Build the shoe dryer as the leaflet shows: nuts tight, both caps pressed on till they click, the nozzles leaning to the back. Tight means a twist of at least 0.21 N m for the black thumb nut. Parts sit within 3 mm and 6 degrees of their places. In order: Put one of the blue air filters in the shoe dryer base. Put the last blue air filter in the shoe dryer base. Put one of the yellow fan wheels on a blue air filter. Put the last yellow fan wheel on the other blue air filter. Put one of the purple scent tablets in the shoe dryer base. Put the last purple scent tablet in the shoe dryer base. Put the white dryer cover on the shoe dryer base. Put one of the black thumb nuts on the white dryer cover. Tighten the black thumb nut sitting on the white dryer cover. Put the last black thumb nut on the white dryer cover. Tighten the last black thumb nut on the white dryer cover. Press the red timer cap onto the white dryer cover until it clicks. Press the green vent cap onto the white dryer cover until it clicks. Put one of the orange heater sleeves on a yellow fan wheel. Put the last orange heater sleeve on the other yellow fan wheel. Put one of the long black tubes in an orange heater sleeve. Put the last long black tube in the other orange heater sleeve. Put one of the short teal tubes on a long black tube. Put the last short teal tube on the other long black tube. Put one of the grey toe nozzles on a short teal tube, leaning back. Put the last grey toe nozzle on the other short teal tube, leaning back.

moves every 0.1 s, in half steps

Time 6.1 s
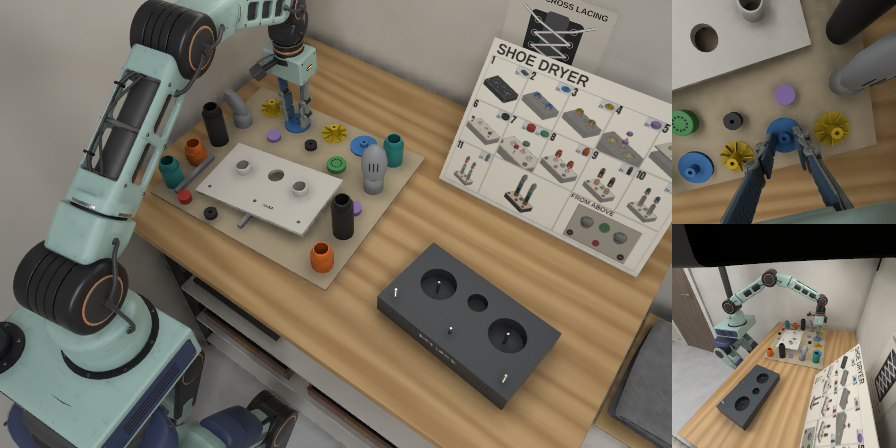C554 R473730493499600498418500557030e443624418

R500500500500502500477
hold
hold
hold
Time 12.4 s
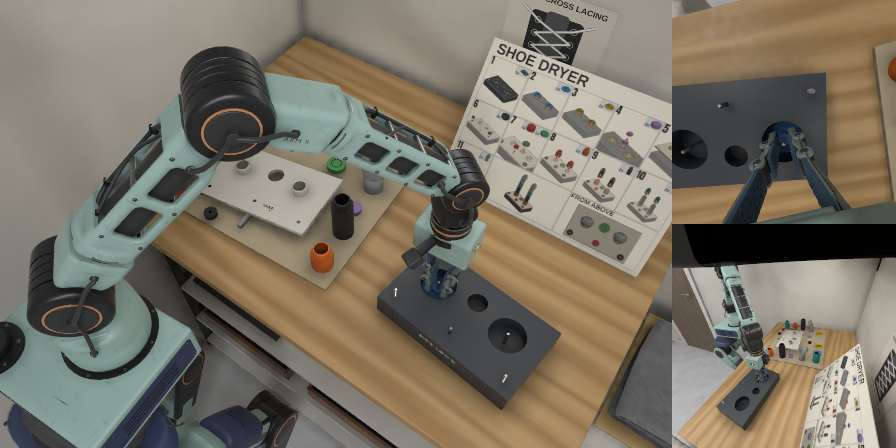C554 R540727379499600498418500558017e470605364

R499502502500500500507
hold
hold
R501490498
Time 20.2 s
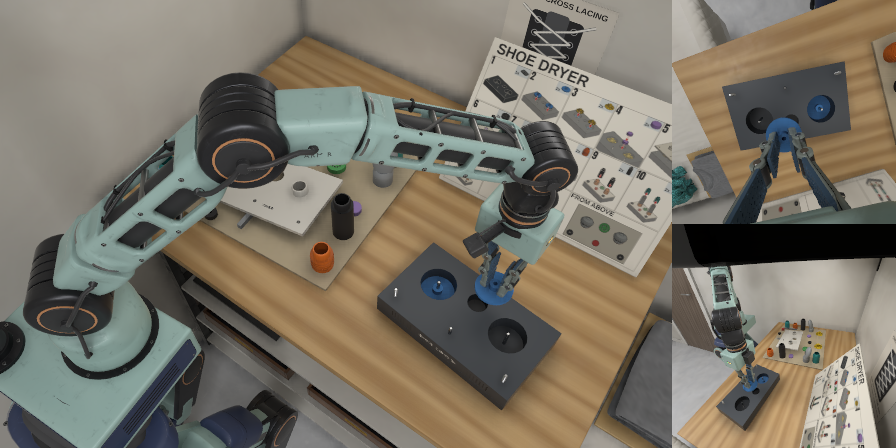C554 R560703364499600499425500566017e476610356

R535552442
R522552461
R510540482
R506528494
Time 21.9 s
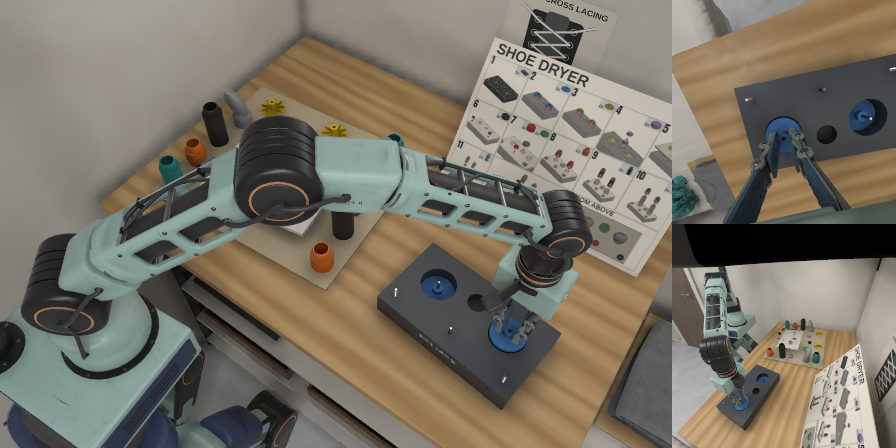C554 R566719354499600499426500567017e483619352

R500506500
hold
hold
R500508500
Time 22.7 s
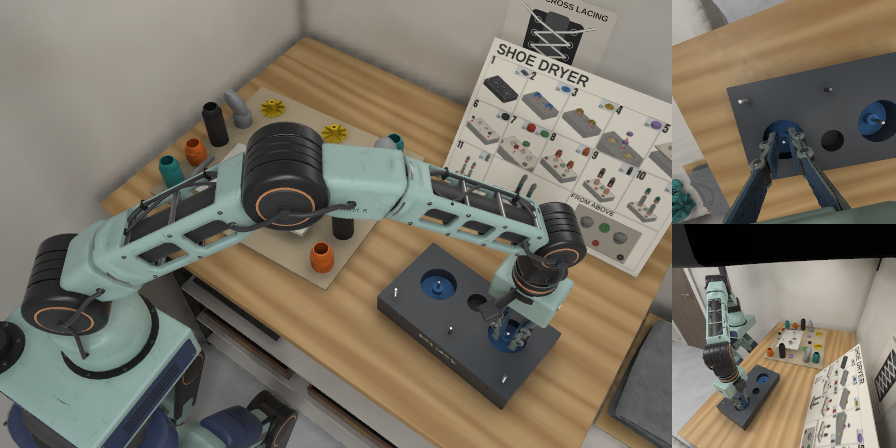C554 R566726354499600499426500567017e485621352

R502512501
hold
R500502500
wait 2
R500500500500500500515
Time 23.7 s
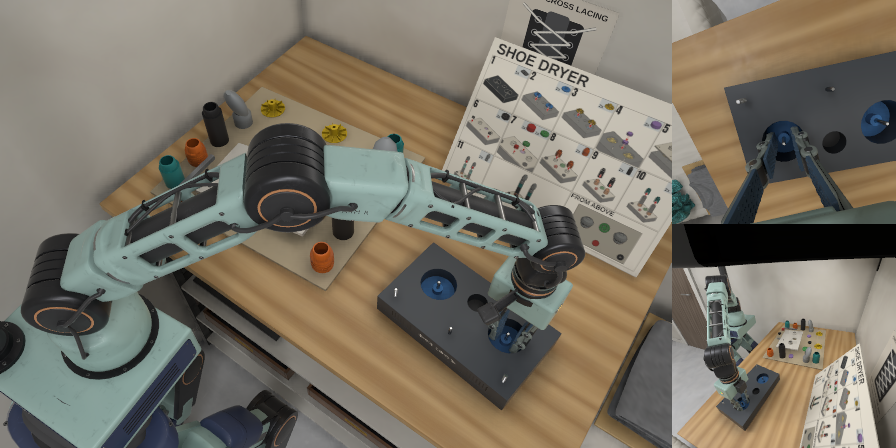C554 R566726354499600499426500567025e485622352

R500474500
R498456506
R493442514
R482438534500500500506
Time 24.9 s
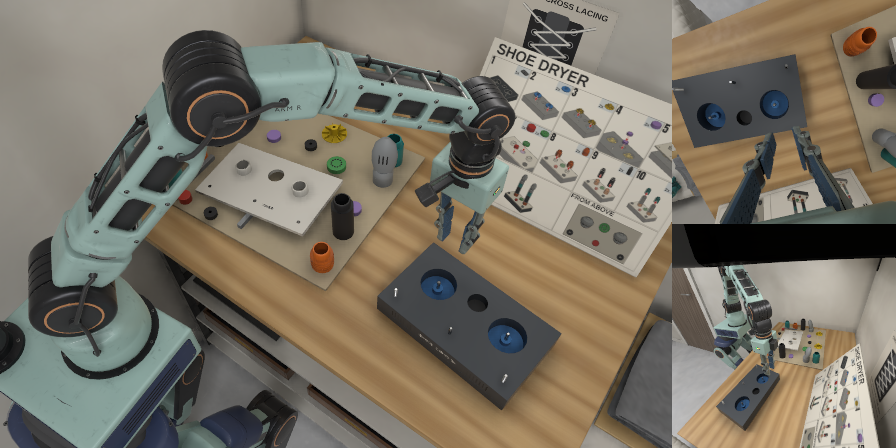C554 R546704390500600499425501566031e466602367

R445488593499498502500
R442488594
R440490594
R442492590
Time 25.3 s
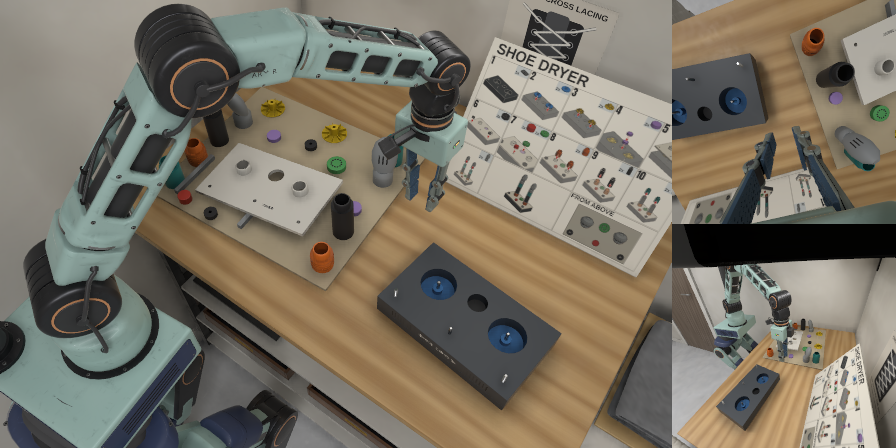C554 R532701413500600498424501566031e459599375

R441492592
R443494592
R445498593502498501500
R445502591
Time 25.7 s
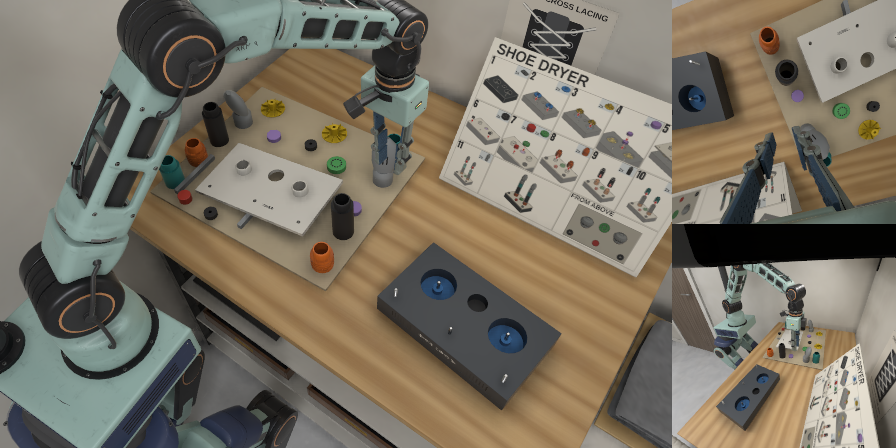C554 R519700433499600498424501565031e454599383

R445506591
R445512593
R448518594
R449524599
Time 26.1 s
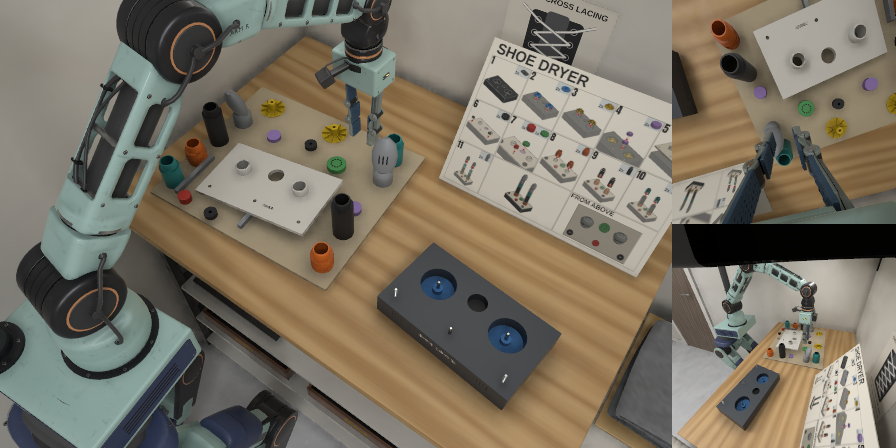C554 R508702454499600498424500565031e451604393

R454530596500498500500
R455534593
R457540589
R463544576
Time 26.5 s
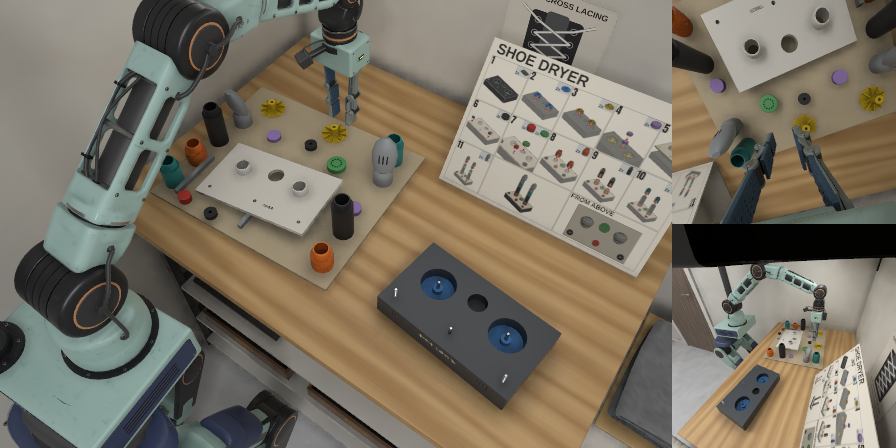C554 R499708473499600497423501564031e450614406

R474548557
R483544538
R492534518
R498520506
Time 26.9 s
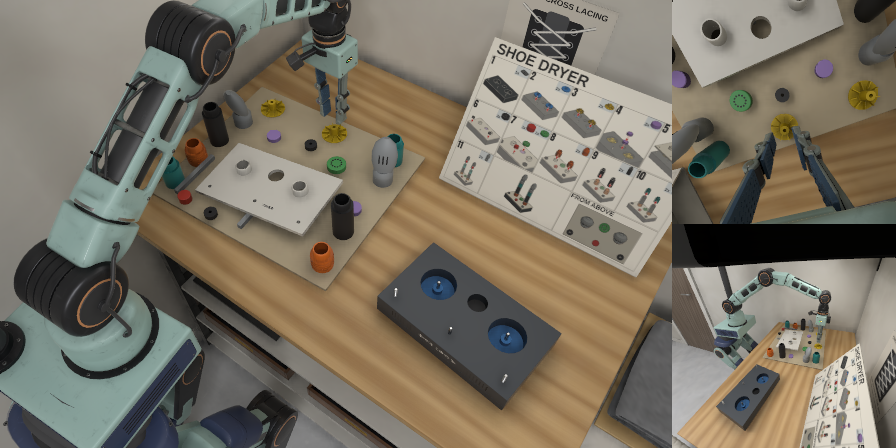C554 R494719484499600498423501564031e450622413

hold
R500500500502498501500
hold
R500500500
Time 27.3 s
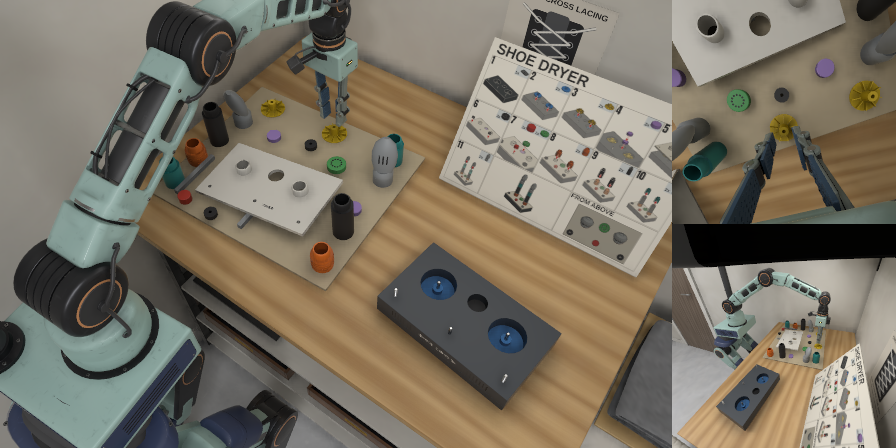C554 R494720484499600499423500564031e450622413

R500508500
R500518500
R500526500
R500528500
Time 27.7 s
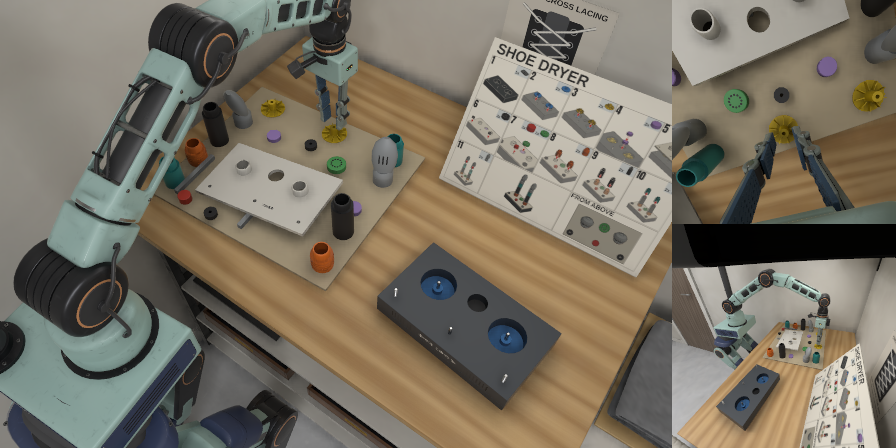C554 R494722484499600499423500564031e451623413

R501526498
R503520499
R502510501
R500504500
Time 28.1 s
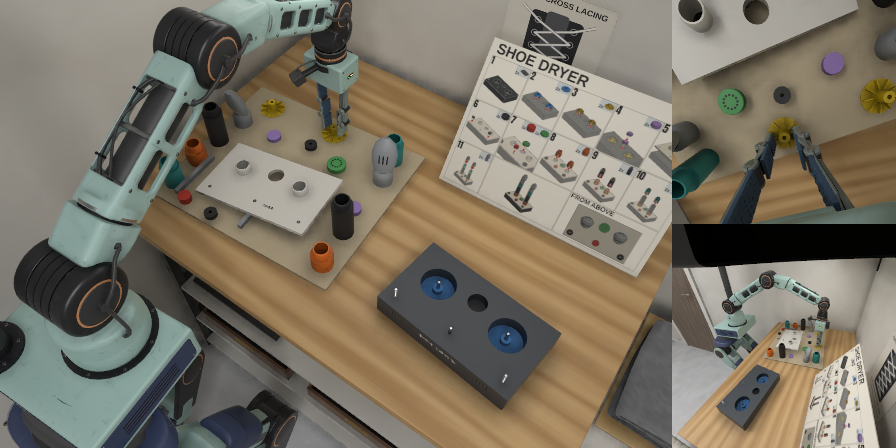C554 R494728484499600499423500564031e451625414

hold
hold
R500498500500500500477
hold
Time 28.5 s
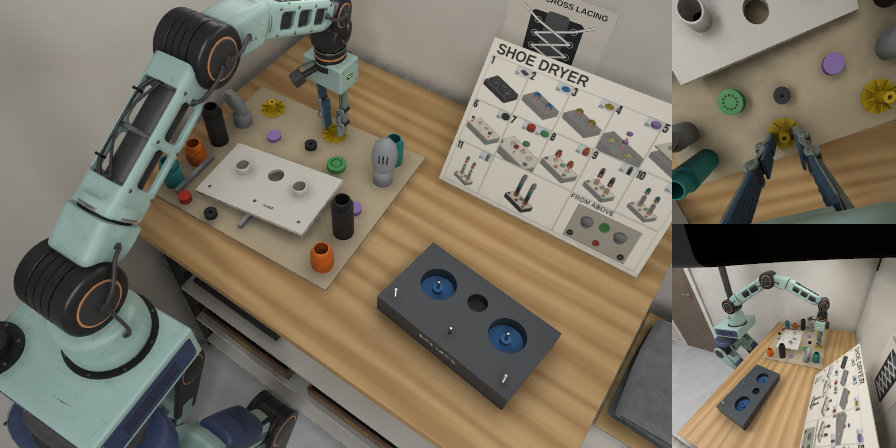C554 R494728484499600499423500564031e451625414

hold
hold
hold
hold
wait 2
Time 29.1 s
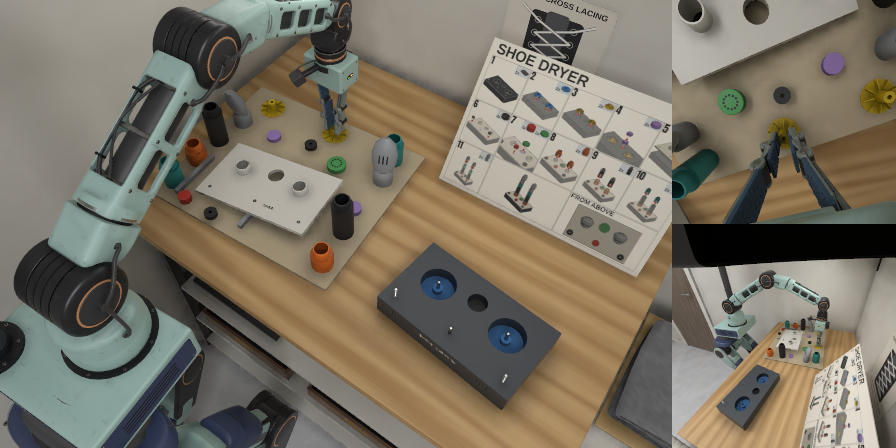C554 R494728484499600499423500564016e451625414

R502482501
R503462497
R508436482
R514422467
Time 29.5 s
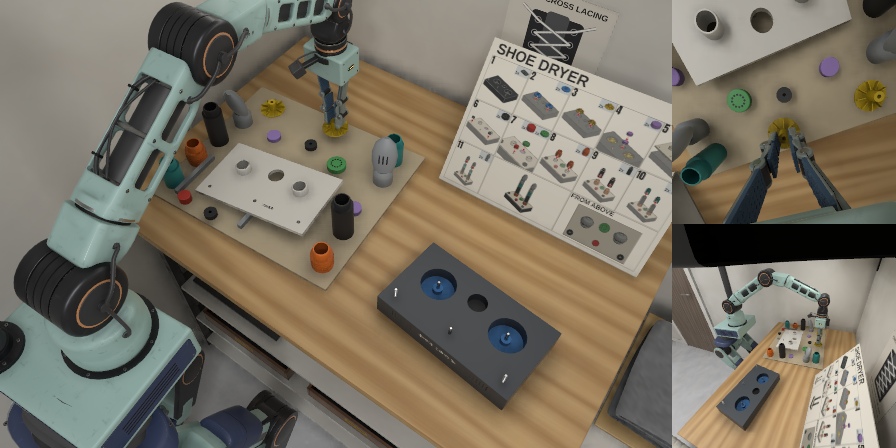C554 R495720482499600499423500564016e451621412

R521418444
R530428426
R538440416
R541452411
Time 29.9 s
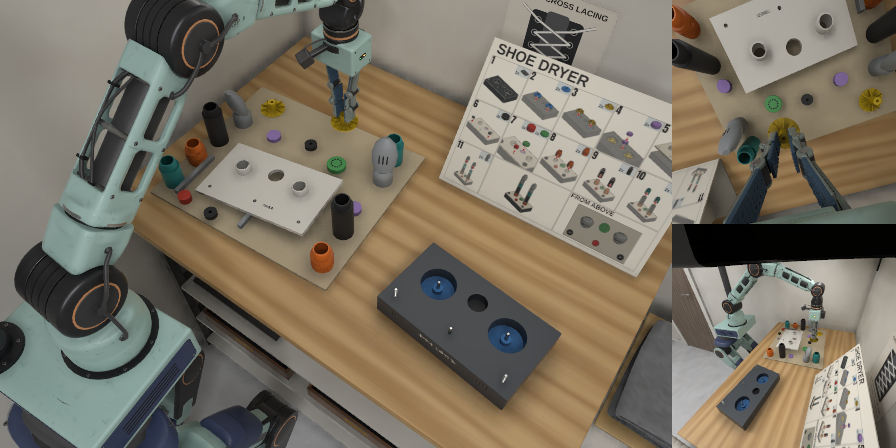C554 R501704467499600499423500564016e450608400

R546462404
R549466401
R547474400
R545484401
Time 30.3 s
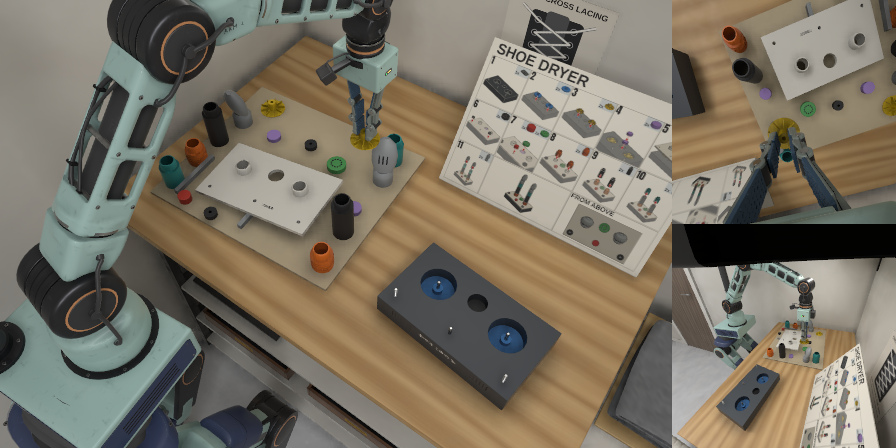C554 R511696446499600499423500564016e450599387

R545492399
R547496400
R548500402
R546504404
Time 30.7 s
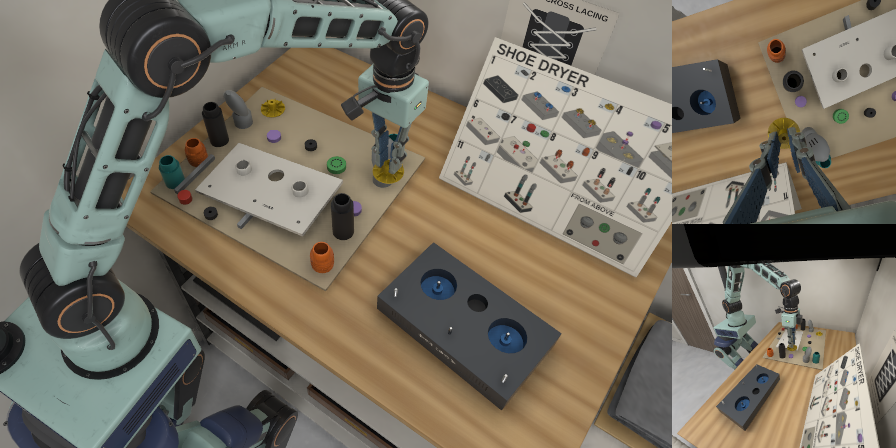C554 R521695423499600499423500564016e452596377

R544510403
R544516403
R545524406
R546530404
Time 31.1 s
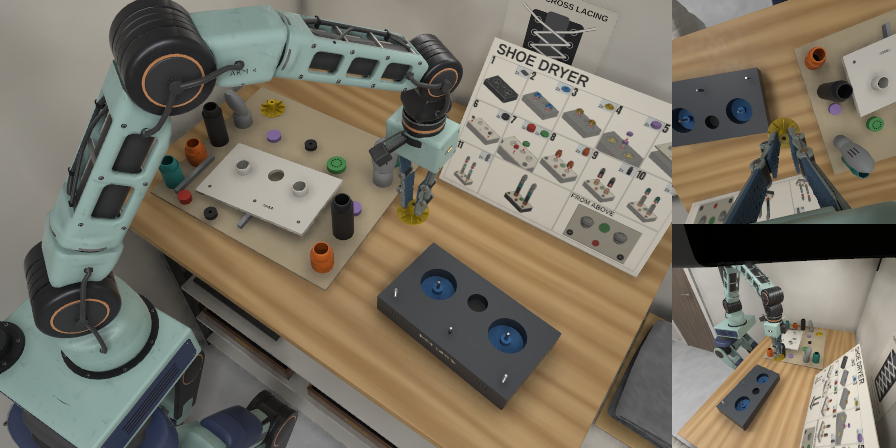C554 R530699402499600499423500564016e456595370

R543534407
R537540411
R529544429
R519544451
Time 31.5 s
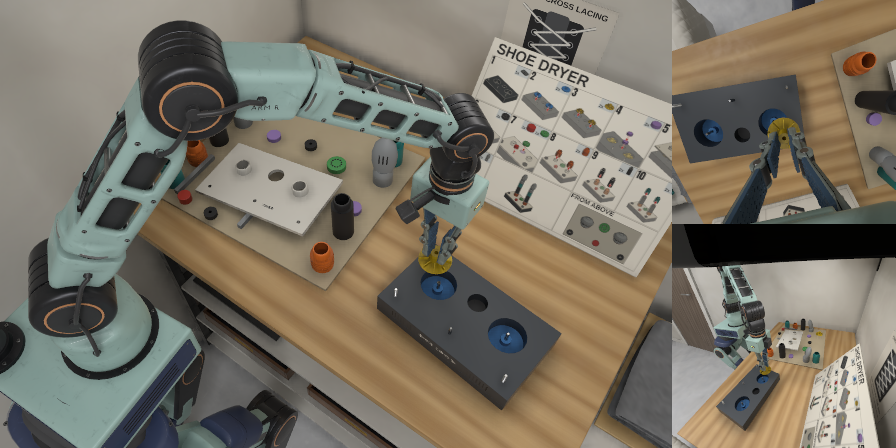C554 R538707383498600499423499564016e462598364

R512538472499498497500
R506526489
R501514498
hold
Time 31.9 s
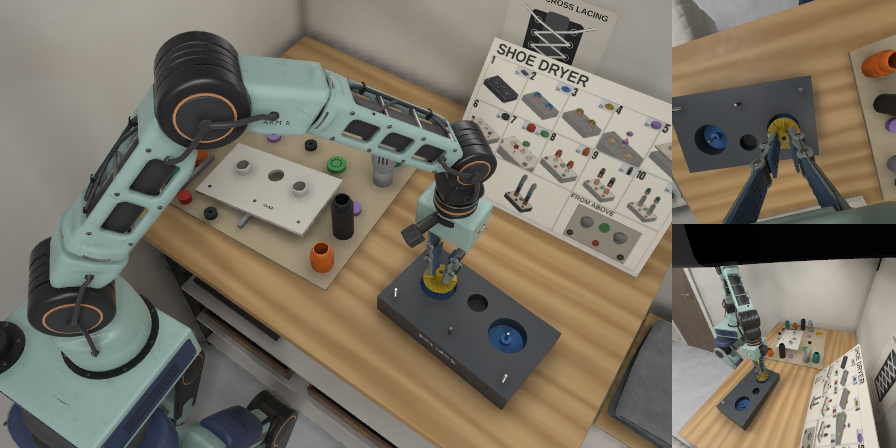C554 R540713379499600499422500563016e465600363

R500500500
hold
hold
R500504500
R501508498
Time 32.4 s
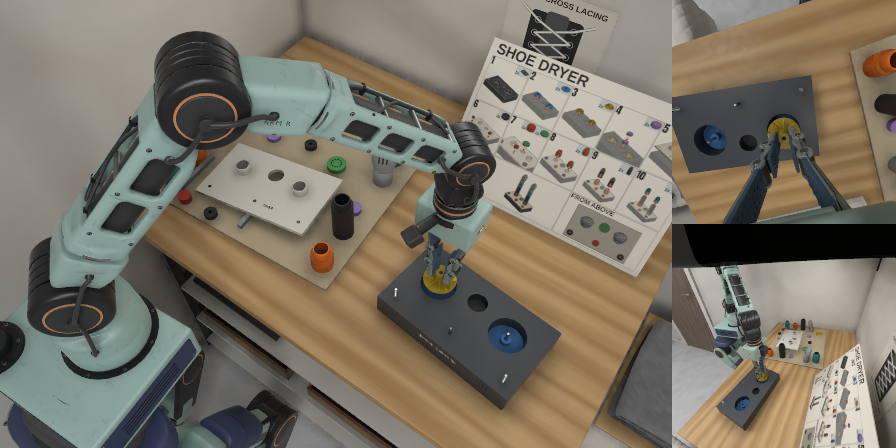C554 R540714379499600499422500563016e465600363

R499510497
R498510499
R499512502
R501514503
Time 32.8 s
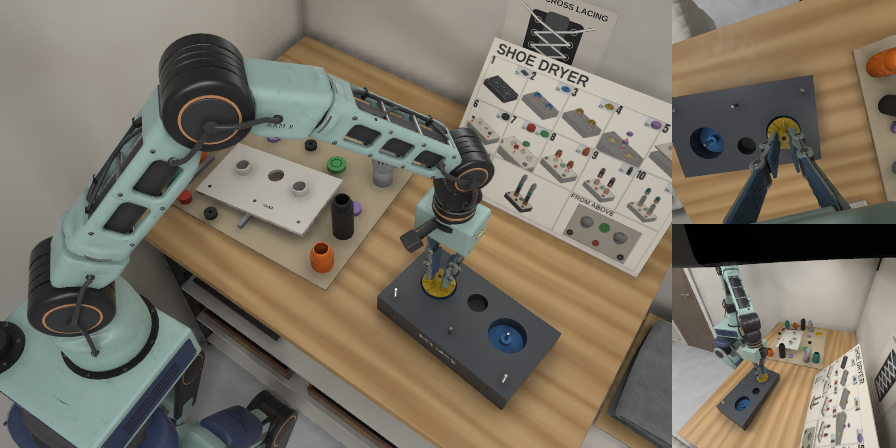C554 R540716379499600499422500563016e466601363

R502512501
R500510500
hold
hold
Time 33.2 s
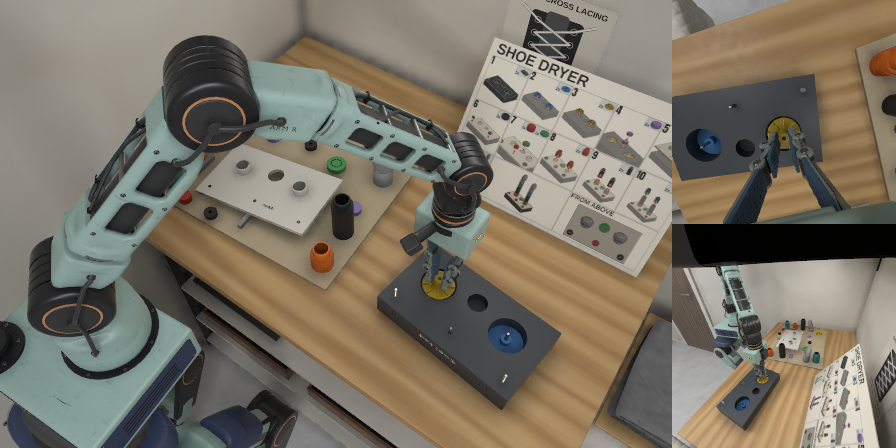C554 R540718379499600499422500563016e467602364

R500500500
hold
R500502500
R500506500
R500510500
R502510501
